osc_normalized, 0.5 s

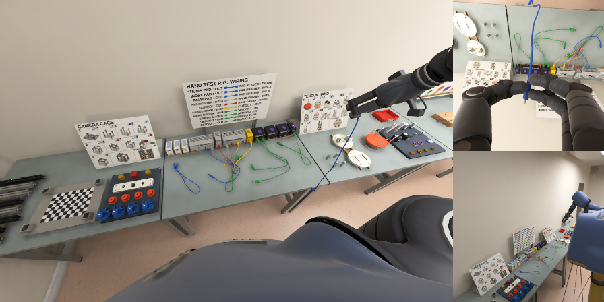R 472 -586 519, 45 -1 -89, 1 100 0, 2, tips 0 -14 158, 15 10 160, -15 11 161. Base. Head -12 52. Camera 125 -26 871, 60 -12 -79, -21 -98 -1

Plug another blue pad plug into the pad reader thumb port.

[0.017, 0.023, 0.295, 0.000, -0.005, 0.018, 1.00, 0.000, 0.000, 0.000, 0.000, 0.000, 0.000, 0.000, 0.000, 0.000, 0.000, 0.000, 0.000, 0.000, 0.000]
